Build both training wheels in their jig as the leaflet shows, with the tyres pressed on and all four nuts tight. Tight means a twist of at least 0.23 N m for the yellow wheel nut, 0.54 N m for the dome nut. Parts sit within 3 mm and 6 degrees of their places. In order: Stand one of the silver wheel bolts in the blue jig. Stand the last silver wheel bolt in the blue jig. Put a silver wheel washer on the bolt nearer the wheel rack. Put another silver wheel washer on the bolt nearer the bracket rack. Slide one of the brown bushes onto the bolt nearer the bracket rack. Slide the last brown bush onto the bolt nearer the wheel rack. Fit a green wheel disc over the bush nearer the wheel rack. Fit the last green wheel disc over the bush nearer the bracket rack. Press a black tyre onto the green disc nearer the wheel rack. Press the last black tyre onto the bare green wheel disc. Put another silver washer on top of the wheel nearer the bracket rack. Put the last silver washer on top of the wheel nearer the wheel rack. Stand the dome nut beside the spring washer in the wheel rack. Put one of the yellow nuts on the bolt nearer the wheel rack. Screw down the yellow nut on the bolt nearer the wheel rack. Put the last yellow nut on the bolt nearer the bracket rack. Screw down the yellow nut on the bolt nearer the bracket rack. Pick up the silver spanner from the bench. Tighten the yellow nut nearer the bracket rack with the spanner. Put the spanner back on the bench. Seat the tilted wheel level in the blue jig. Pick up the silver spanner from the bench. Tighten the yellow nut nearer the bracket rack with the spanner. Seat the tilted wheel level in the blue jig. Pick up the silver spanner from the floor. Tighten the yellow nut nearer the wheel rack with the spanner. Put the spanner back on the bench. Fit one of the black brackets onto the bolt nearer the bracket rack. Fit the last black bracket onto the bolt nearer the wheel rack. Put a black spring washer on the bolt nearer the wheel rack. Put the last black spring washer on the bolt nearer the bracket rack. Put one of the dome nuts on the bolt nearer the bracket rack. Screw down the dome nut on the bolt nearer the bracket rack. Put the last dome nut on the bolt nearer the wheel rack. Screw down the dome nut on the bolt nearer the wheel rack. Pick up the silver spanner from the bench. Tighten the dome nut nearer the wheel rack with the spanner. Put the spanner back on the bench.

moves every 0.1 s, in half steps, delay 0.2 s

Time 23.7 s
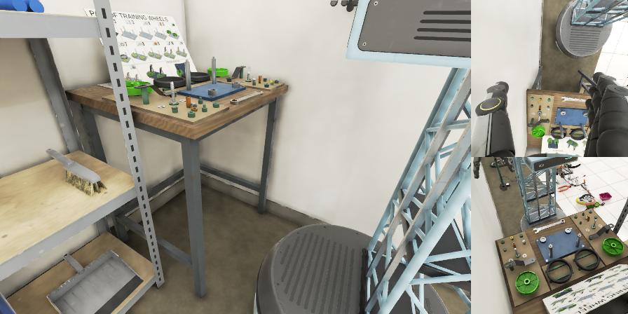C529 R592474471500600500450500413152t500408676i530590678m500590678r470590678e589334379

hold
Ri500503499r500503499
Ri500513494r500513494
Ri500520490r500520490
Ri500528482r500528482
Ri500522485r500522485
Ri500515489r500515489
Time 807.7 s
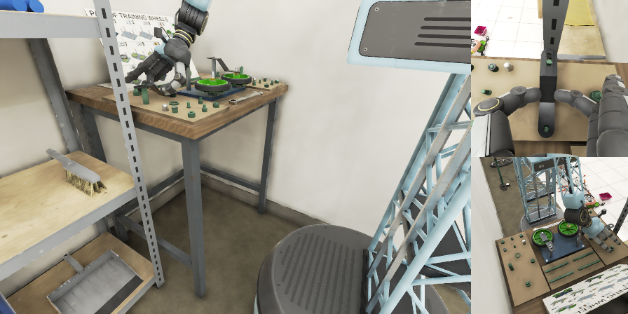C529 R440541436462574445417498555022t500473658i530609669m500519660r470611668e518390444

R500500500i500501499r500495503
R500496500r500498501
R500492500
R500486498498498500500i500497502r500498501e507494504
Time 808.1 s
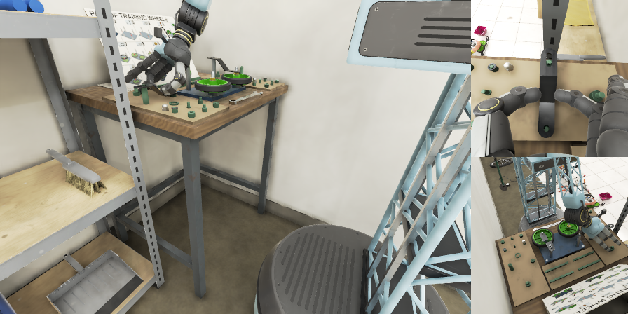C529 R440541436462574445417498556022t500473658i530612667m500519660r470605671e518390444

R500486498
R500486500
R500486500
R500484500
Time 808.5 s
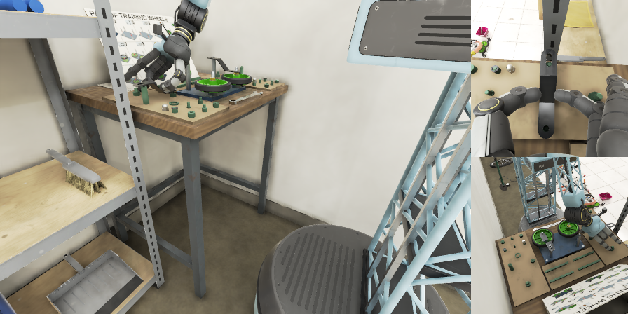C529 R440539435462574444416499555022t500473658i530610669m500518660r470604672e519389444

R500484500
R502488502
hold
hold
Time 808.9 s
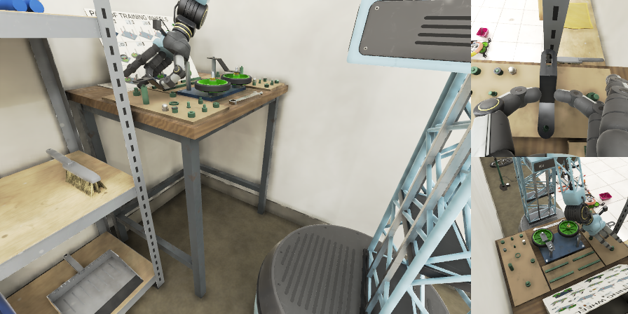C529 R440536435462574444416499555022t500473658i530610669m500518660r470604672e520387443

hold
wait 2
R500478500
R500456500
R498442498
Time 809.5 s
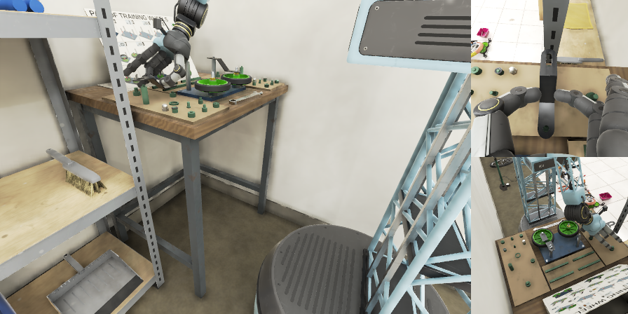C529 R440535436463574444416499555022t500473658i530610669m500518660r470604672e520386442

R500444498500502500500
R513442509500516500500e541452480
R527438520500530500500
R538434524500536502500
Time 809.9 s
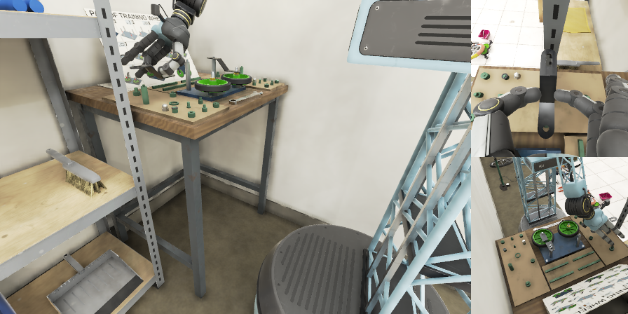C529 R440525435462574445417499556022t500473658i530610669m500518660r470604672e525377437

R534440521500536502500
R531460518500538500500
R529478520500538500500
R527490518500538500500
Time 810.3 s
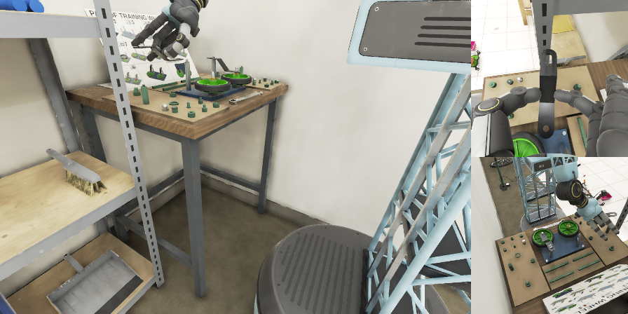C529 R446512440448574456434498575022t500473658i530610669m500518660r470604672e537365431

R528492522500540500500e541474490
R529490520500540500500
R529490520500540500500
R525490517500538500500
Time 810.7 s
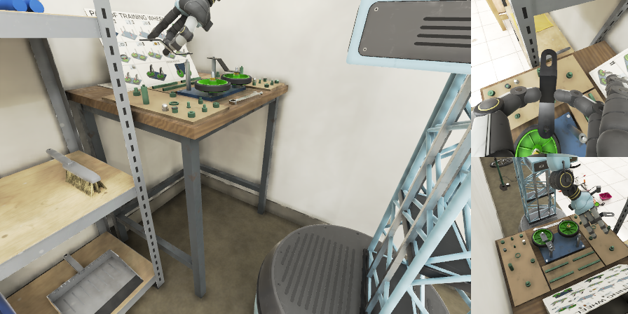C529 R452510445438574472458498591022t500473658i530610669m500518660r470604672e545360428

R525490517500538500500
R525490517500538500500
R525492519500540500500
R524498521500538500500
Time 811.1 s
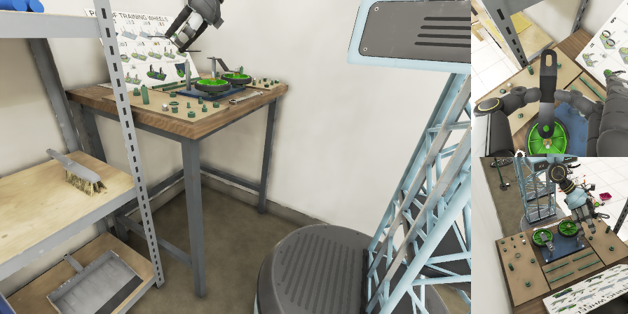C529 R457508449433574490484499599022t500473658i530610669m500518660r470604672e550355424

R526506524500536500500
R525510526500536500500
R524510523500538500500
R524510523502538500500
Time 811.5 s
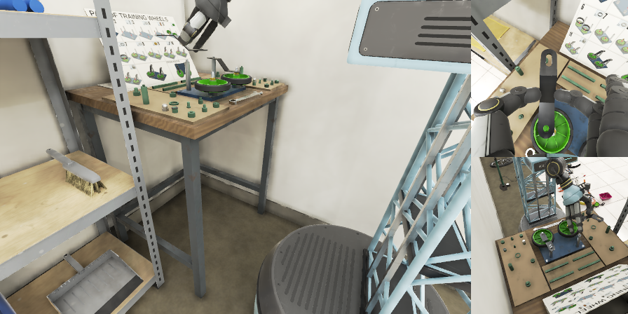C529 R462508454433574507510499599022t500473658i530609669m500518660r470604672e549353419

R524512523502536500500t500504498i500499501m500494498
R523510525502536502500
R522512523502536502500
R513516517502526500500t500505498i500501499r500496502
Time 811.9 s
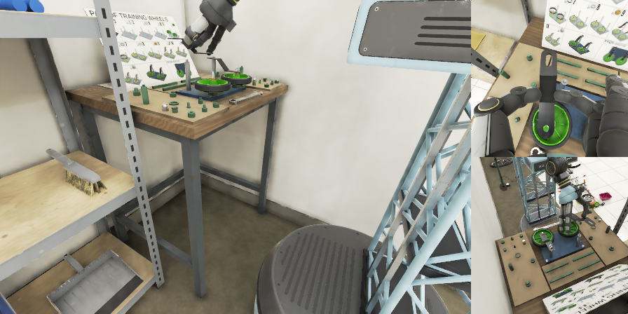C529 R467510459436573524535500594022t500473658i530610669m500518660r470604672e543353413

R506522509502514498500i500500499m500493497r500495502
R502526509500508498500i500500499r500494503
R501526506500506500500i500496503r500495502
R501524504502506500500i500492505m500493496r500496502
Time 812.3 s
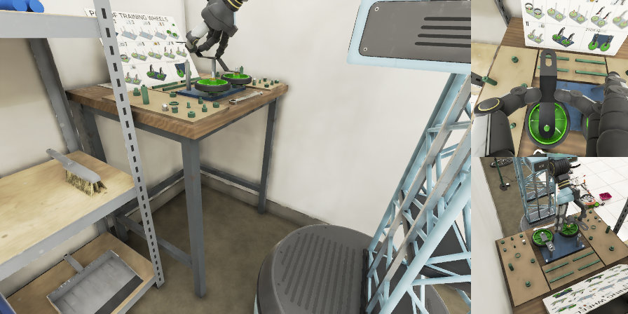C529 R470514463441573534549499587021t500474658i530609669m500518661r470600674e537355412

R501524504502506500500
R501524504500506500500i500499501r500498501
R501524506500506500500i500499500
R501514504
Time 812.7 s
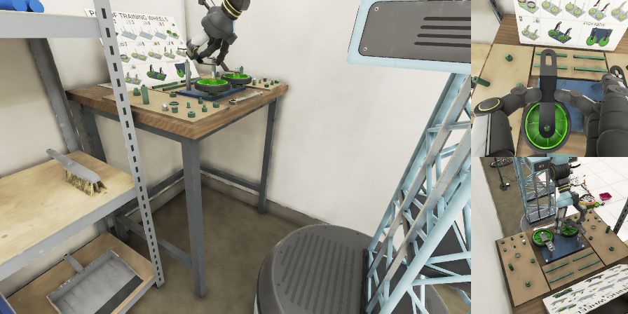C529 R470519464442573537553499585021t500474658i530601674m500518661r470596676e532359414

Ri500503498
hold
hold
hold
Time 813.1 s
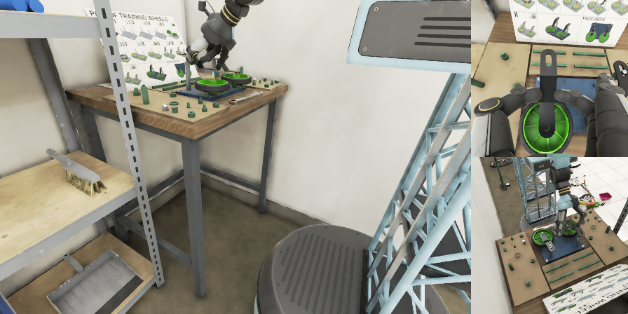C529 R470522464443572538555499584021t500474658i530600675m500518661r470595676e530360415

R500504500502502498500
R500506500504504499500
hold
R500500500
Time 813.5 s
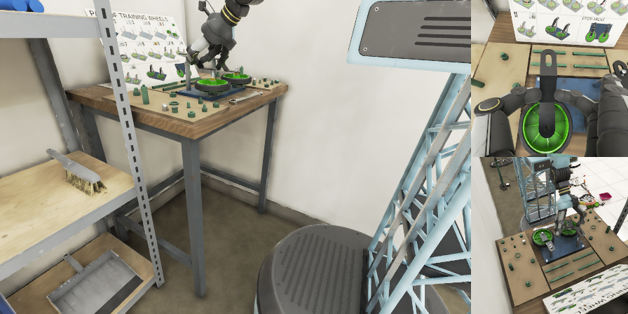C529 R470523465443572539555498583021t500474658i530606672m500518661r470595676e528361414

R502498502500502500500
R500500500
hold
hold
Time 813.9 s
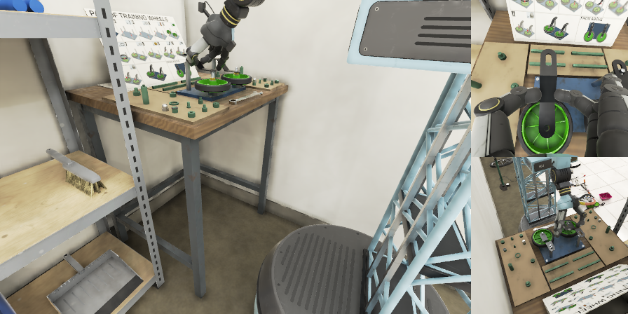C529 R470523465444572541557497582021t500474658i530606672m500518661r470595676e527361413

hold
R498500498
hold
R498500498
Rt500504499
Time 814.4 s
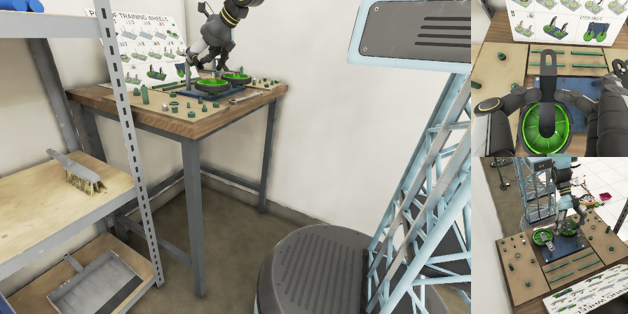C529 R470523464444572541557497582021t500474658i530606672m500518661r470595676e527361413

R500500500
hold
hold
hold
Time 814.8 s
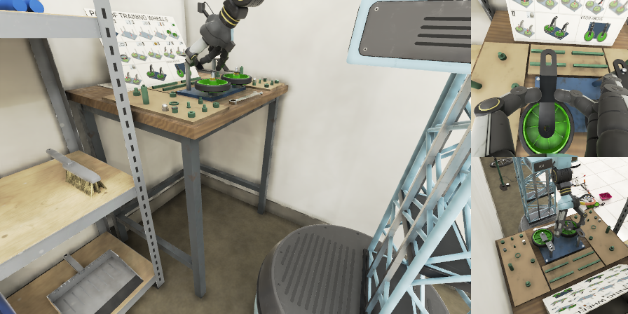C529 R470523464444572541557497582021t500474658i530606672m500518661r470595676e527361413

R502500500
hold
R502502500
R500502500
R500504500
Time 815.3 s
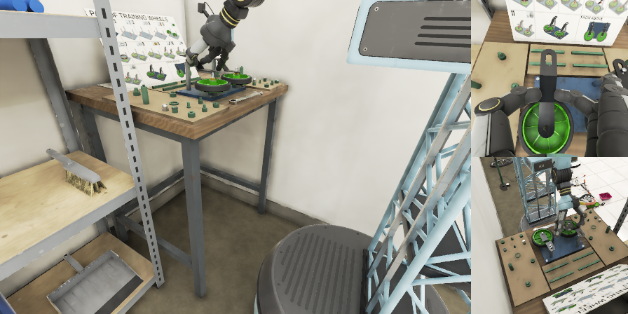C529 R470523464444572541557497582021t500474658i530606672m500518660r470595676e527361413

R500504500
R500506500i500504497r500503498
Ri500505496r500505497
Ri500506496r500506497
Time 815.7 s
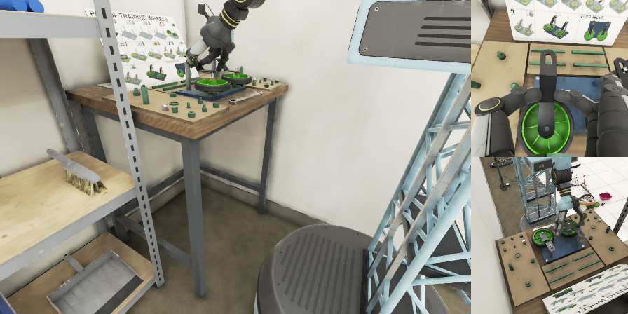C529 R470524464444572541557497582021t500474658i530606672m500518660r470595676e526362414

hold
Ri500507495r500504499
hold
hold
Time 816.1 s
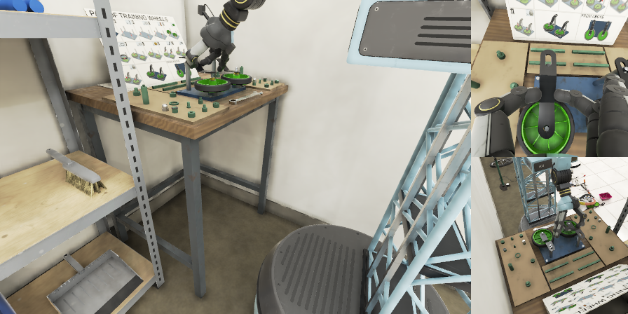C529 R470525464444572541557497582021t500474658i530610669m500518660r470602673e526362414

R502502500502500502500
R502504500
R502506500501500504500
R502504500501500504500
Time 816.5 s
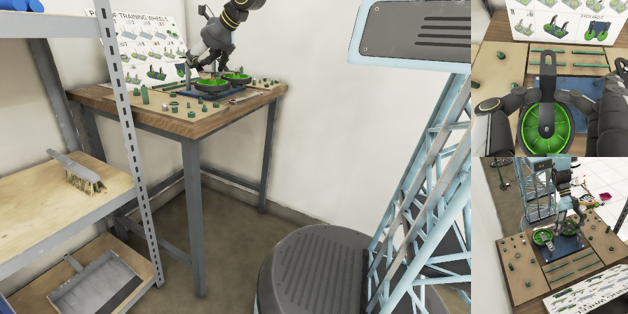C529 R470525465444571541557497582021t500474659i530609670m500518660r470603673e525363415

R502504498502500502500
hold
hold
hold
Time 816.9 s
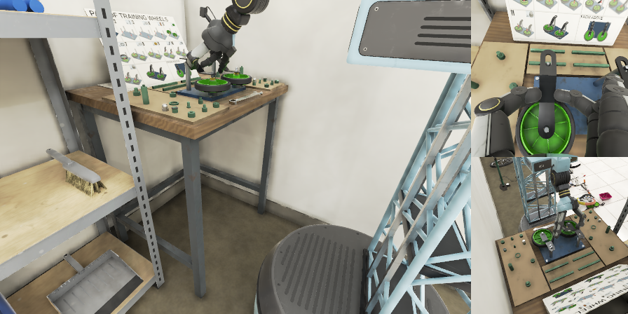C529 R470526464442570542557497582021t500474659i530609670m500518660r470603673e524364416

hold
R500502500
R500504500
R500506500
R500506500
R500506500
